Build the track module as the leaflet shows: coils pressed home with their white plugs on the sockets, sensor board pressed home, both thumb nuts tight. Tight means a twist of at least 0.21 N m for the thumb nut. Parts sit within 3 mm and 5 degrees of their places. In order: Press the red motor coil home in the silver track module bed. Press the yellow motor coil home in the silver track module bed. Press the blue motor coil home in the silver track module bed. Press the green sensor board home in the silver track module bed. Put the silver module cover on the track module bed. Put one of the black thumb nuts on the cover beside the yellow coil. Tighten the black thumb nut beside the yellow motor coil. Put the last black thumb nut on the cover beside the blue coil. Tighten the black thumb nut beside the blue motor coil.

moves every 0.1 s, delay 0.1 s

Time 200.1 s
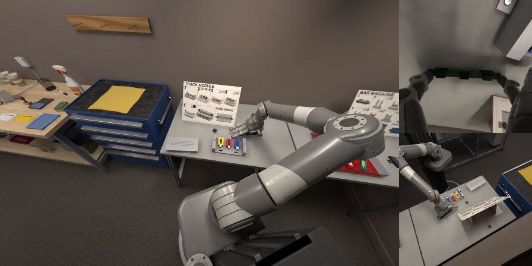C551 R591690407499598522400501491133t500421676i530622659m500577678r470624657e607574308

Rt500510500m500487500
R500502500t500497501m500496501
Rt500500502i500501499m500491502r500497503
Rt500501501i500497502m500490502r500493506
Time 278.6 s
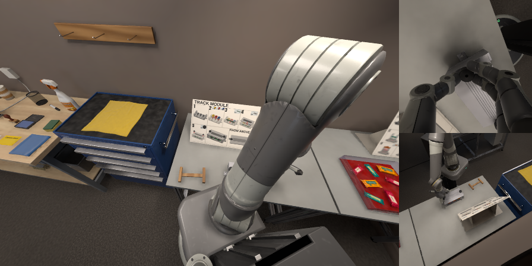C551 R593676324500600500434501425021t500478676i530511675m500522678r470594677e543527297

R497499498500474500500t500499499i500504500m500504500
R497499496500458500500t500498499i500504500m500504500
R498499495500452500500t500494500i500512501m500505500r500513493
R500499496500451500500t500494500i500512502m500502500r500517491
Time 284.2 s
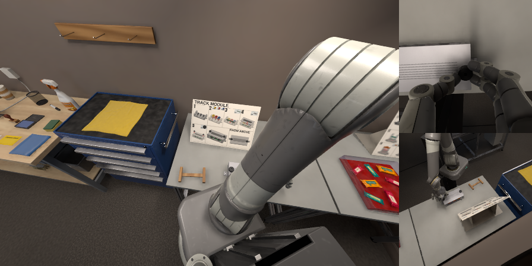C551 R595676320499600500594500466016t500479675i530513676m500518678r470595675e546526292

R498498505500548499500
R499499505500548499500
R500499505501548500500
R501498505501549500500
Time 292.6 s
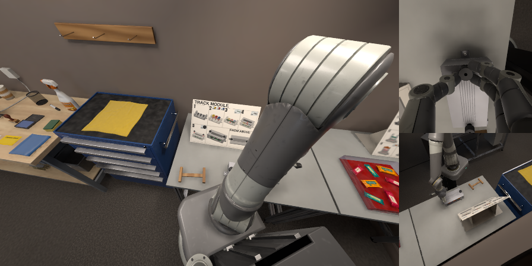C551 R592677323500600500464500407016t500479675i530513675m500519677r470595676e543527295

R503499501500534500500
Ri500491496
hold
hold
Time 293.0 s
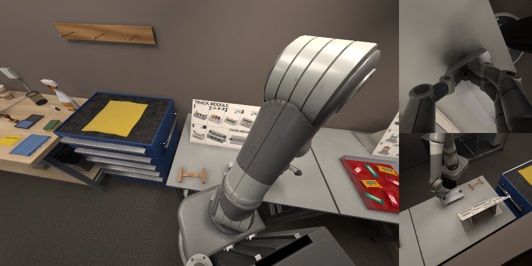C551 R593677324500600500431500427016t500479675i530513675m500519677r470595676e543527298

R501499498500499499500t500511496i500494498m500491497
R501499498500497499500t500502500i500499500m500498500
R501500497500494500500t500499500i500501500m500501500
R501500497500490500500t500498500i500503500m500502500
R501500497500475500500t500497499i500504500m500504500e504499493
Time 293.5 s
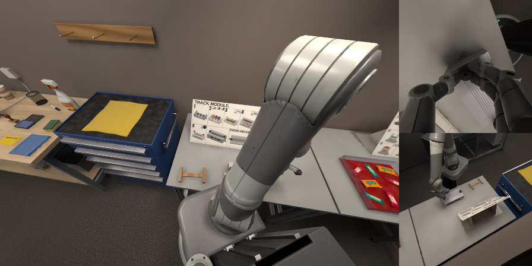C551 R593677324500600500435500424019t500477676i530514676m500520678r470595676e543527298

R500500496500458500500t500495500i500508501m500506500r500505498
R500500495500451500500t500494500i500509502m500506500r500517491
R500500495500450500500t500494500i500508502m500504500r500520489
R500500496500450500500t500498500i500506501r500519488
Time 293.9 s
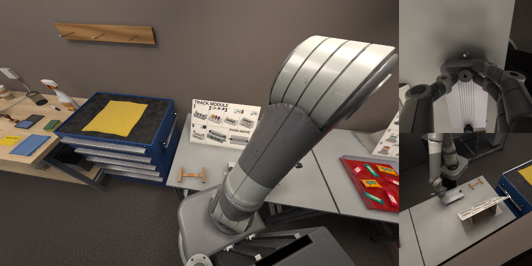C551 R593677323500600500484500401030t500472676i530521677m500526678r470601673e544527295

R501500496500451500500r500513490
R502500497500453500500r500508493
R503500497500453500500r500505496
R503500498500452500500r500503497
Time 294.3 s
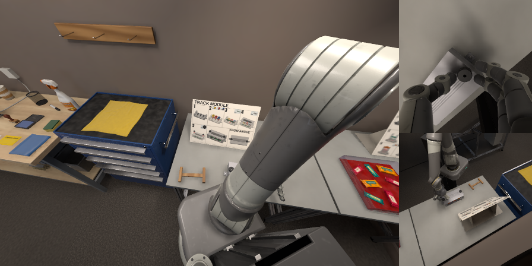C551 R594677321500600500556500417034t500470676i530527678m500528678r470619662e545526293

R503500499500452500500r500505496
R503499499500452500500
R504499499500452500500
R504500500500451500500
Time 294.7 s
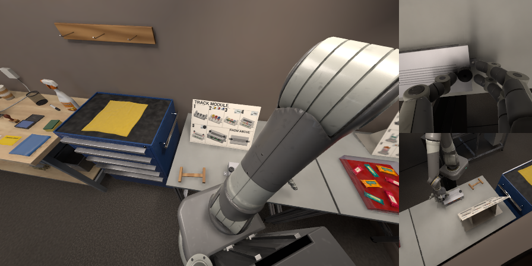C551 R595677321500600500597500477034t500470676i530527678m500528678r470624658e546526291

R504500501499451500500
R504500502499450500500
R504500503500450501500
R503500503500450501500
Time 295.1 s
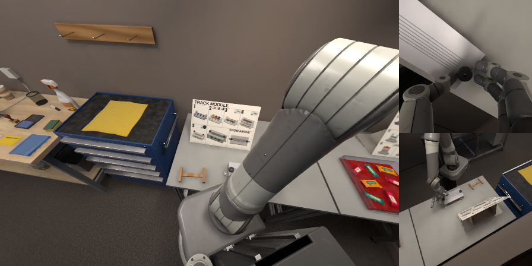C551 R597677321500600500586500551034t500470676i530527678m500528678r470624657e548527291

R502500503500450500500e505500495
R501499504500451500500
R501499504500451500500
R500500505501449500500
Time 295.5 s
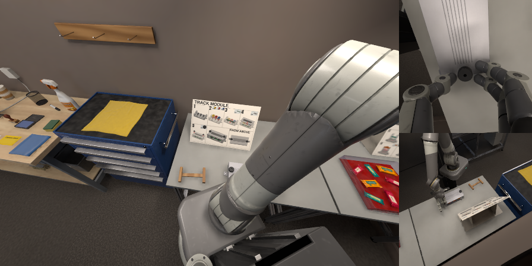C551 R598677323500600500526501597034t500470676i530527678m500528678r470624657e551527290

R499500504500448500500
R498500503500448500500
R497500504500448500500
R496500503500448500500
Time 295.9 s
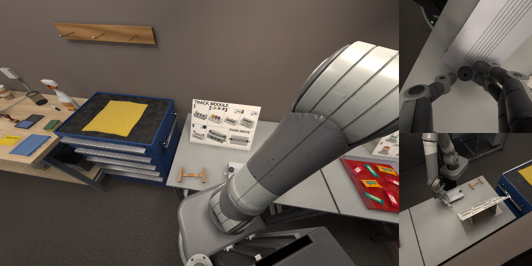C551 R597677325500600500449500586034t500470676i530527678m500528678r470624657e552527289

R496500502500448500500
R496500501500449500500
R496500500500450500500
R497500500500460500500
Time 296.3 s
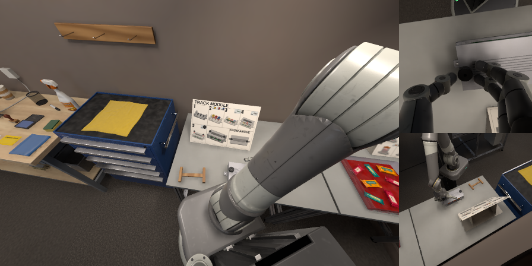C551 R595677325500600500403500523034t500470676i530527678m500528678r470624657e552527288

R499500500500480500500
hold
hold
R500500500500502500500t500503500i500498500m500497500
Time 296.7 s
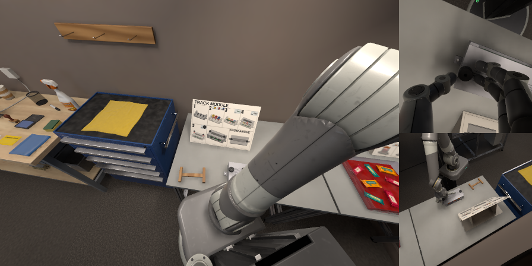C551 R594677325500600500401500485034t500470676i530527678m500528678r470624657e552527287

R500500500500504500500t500511500i500489500m500488500
R500500500500506500500t500511500
R501500500500510500500t500505500i500498500m500498500
R502500499500526500500t500504498i500499499m500497498r500498502
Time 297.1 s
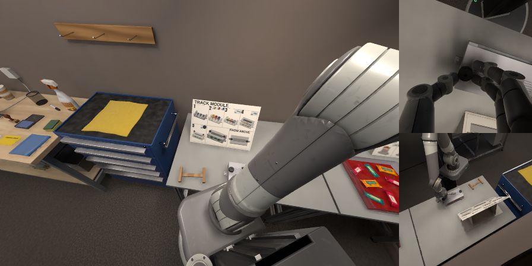C551 R595677325500600500400500491021t500476676i530519678m500521679r470624657e552527287

R504500499500544500500t500512495i500494497m500490495r500494505e502500500
R504500499500552500500t500519491i500487494m500483493r500493506
R504500497501553500500r500492506
R502499496500553500500t500519492i500490496m500483494r500492506
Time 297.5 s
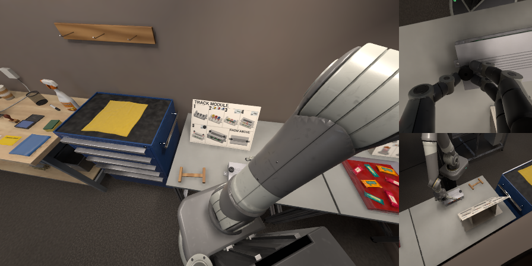C551 R596677325500600500411500546017t500479675i530515675m500519677r470620661e553527288

R501498496500553500500i500490497r500492506
R500499496500553500500i500491497r500492505
R499499496500553500500r500492505
R499499496500553500500r500492505
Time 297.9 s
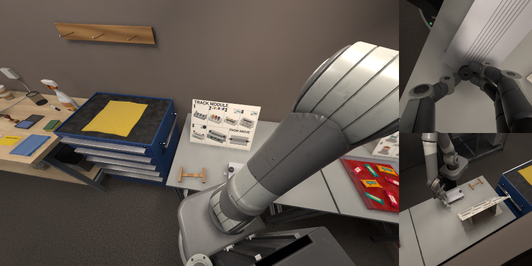C551 R598677324500600500472500596016t500479675i530514675m500518677r470610668e551527289

R498499496500552500500r500492505
R497499497500551500500
R497499498500550501500
R497499499500550500500
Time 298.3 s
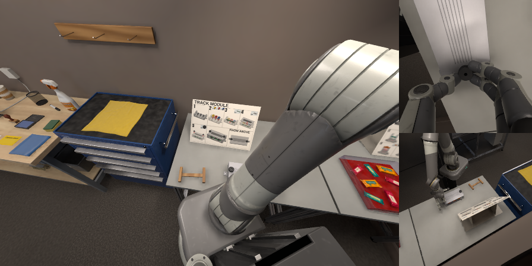C551 R598677322500600500549500587016t500479675i530513675m500518677r470601674e550527290

R496499500500551500500
R496499501500551500500
R496499502500549500500
R496499502500548500500
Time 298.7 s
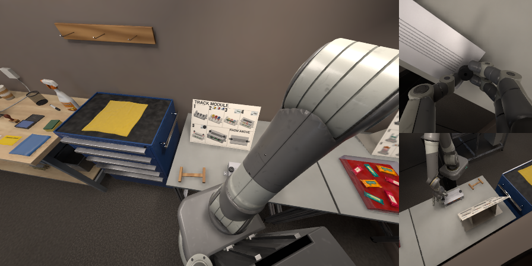C551 R596677320500600500596500528016t500479675i530513675m500518677r470599675e548527292

R497499503500549500500
R497499504500549500500
R498499504500548499500e498499500
R499499504501548499500
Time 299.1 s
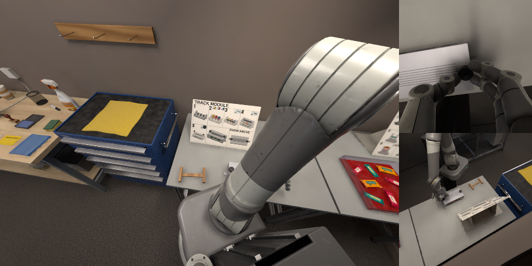C551 R594677320499600499590500455016t500479675i530513675m500518677r470599675e546526293

R500499504501548500500
R501499505500548500500
R501499505500549500500
R502499504500550499500
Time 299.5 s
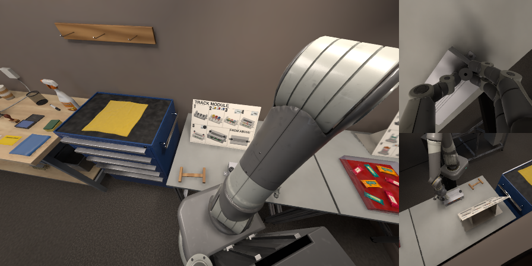C551 R593677321499600500537500407016t500479675i530513675m500518677r470599675e545526293

R503499504500550499500
R503499504500550500500
R504499503500551500500
R504500502500541499500
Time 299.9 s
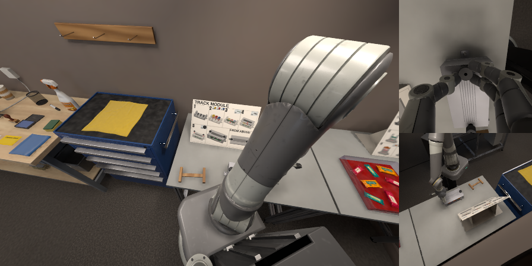C551 R592677324499600500462499407016t500479675i530513675m500518677r470599675e544527296

R502499500500520499500
hold
R501500498500501500500
hold
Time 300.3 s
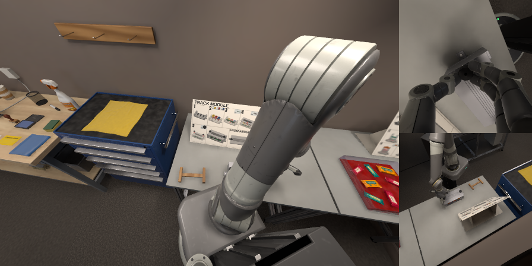C551 R593677325500600500431500427016t500479675i530514675m500518677r470599675e543527298

hold
R501499497500498500500t500511496i500495498m500491497
R501499497500496500500t500501500i500499500m500499500
R501500497500495500500t500499500i500501500m500501500
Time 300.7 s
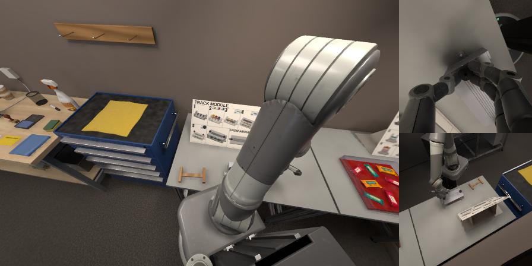C551 R593677324500600500432500426016t500479675i530514675m500519677r470599675e543527298

R501500497500491500500t500498500i500503500m500502500
R500500496500474500500t500497500i500504500m500504500
R500500495500458500500t500495500i500508501m500506500r500506497
R500500495500451500500t500494500i500508502m500506500r500514491
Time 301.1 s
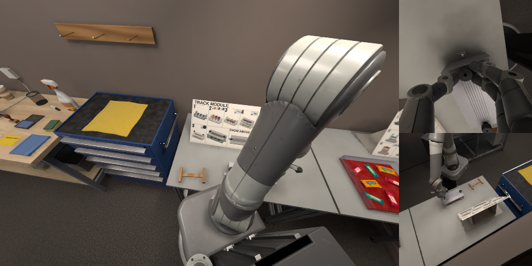C551 R593677324500600500457500410024t500474676i530517676m500522678r470600675e543527297

R500500496500450500500t500495500i500507502r500517488
R500500497500450500500t500498500i500505501r500515489
R501500496500451500500r500512491
R502500496500453500500i500502500r500508494
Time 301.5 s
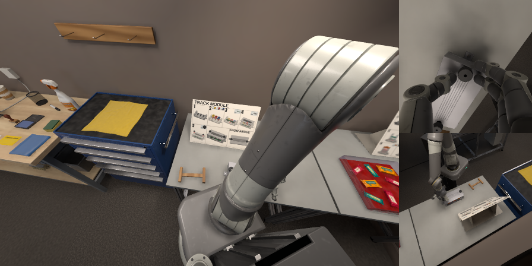C551 R593677322500600500532500405034t500470676i530526678m500527678r470618662e544527295

R503500497500453500500e505500493
R503500498500452500500
R504499498500452500500r500502498
R504499499500453500500
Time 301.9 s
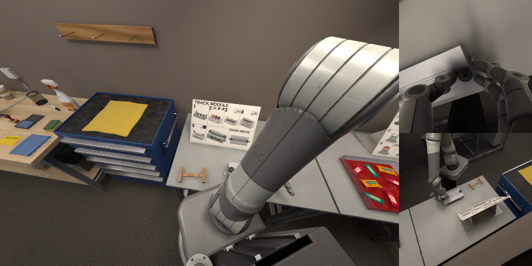C551 R594677321500600500587500451034t500470676i530527678m500528678r470623659e546526292

R504500499500453500500
R504500500500452501500r500503497
R504500501500452501500
R504500502500451500500
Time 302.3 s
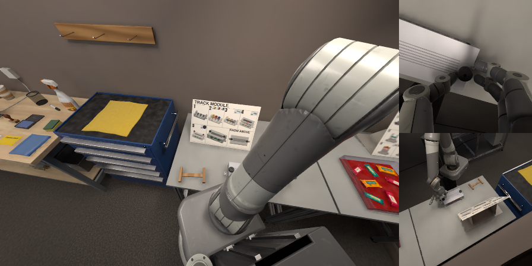C551 R596677321500600500597500523035t500470676i530527678m500528678r470623659e548527291

R504500503500451500500
R503500503500451500500
R502500503500450500500
R501500504500449500500
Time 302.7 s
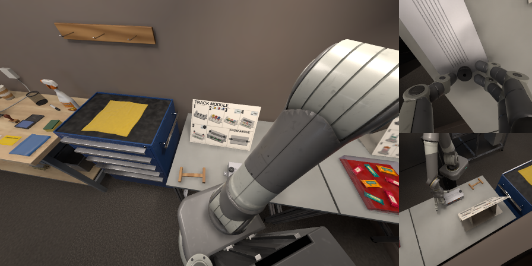C551 R597677322500600500554500584035t500470676i530527678m500528678r470622659e550527291

R500500504500448500500
R500500504500448500500
R499500504500448500500
R498500504500448500500e505500494
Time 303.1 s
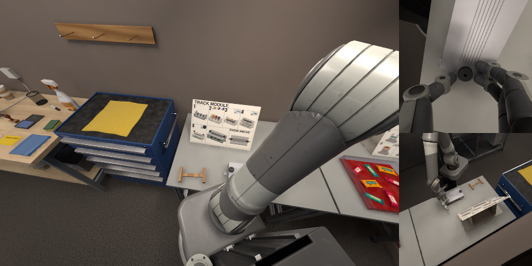C551 R597677324500600500477500597035t500470676i530527678m500528678r470622659e551527290

R497500503500448500500
R497500502500448500500
R497500502500448500500
R496500502500448500500
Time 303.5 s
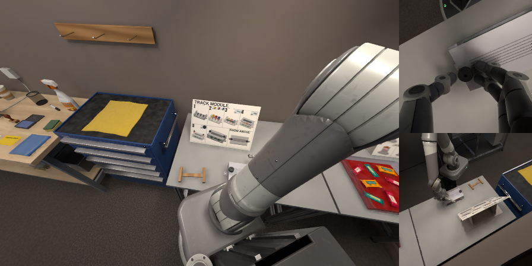C551 R596677325500600499414500551035t500470676i530527678m500528678r470622659e553527288

R495500500500448500500
R496500500500460500500
R498500500500481501500
hold
